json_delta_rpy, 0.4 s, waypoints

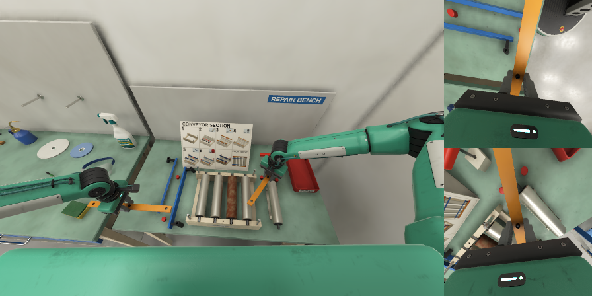R 509 -237 1008, 0 0 -100, -64 -77 0, 24. L 354 386 1053, 1 -1 -100, -100 7 -1, 24. Base. Camera 133 1 1674, 65 -1 -76, -1 -100 0

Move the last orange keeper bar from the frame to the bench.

{"right": {"position": {"x": -30.8, "y": -103.8, "z": -50.1}, "rotation": {"roll": 0.0, "pitch": 0.3, "yaw": 26.5}, "grip": 0.00}, "left": {"position": {"x": 0.1, "y": -0.5, "z": 1.3}, "grip": 0.00}}
